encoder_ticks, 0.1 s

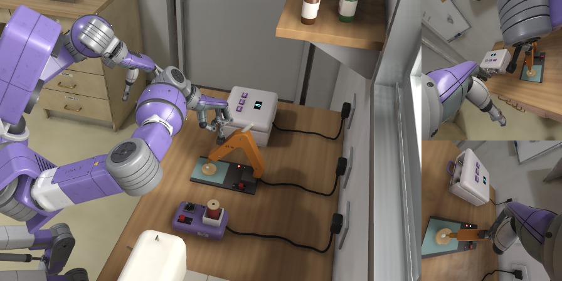R joints -23 144 75 96 -113 81 -143, 644 -190 162, 12 -49 -87, 98 22 2, 0, tips 21 45 81, 17 48 124, 6 43 74, -10 40 66. L joints 144 17 -61 103 73 -115 77, 497 -7 243, 0 0 -100, -100 0 0, 96, tips 15 12 123, 21 -106 124, 4 -106 125, -13 -107 122. Torso joints 232. Camera 173 -974 947, 37 65 -66, 88 -48 1
1785,3682,2900,3137,761,2969,426,0,21,45,81,17,48,124,6,43,74,-10,40,66,3681,2242,1351,3220,2882,739,2924,96,15,12,123,21,-106,124,4,-106,125,-13,-107,122,232

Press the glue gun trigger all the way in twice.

1779,3682,2895,3139,759,2965,430,0,21,45,81,17,47,124,6,43,74,-10,40,66,3680,2242,1350,3219,2881,740,2923,96,15,12,123,21,-106,124,4,-106,125,-13,-107,122,232
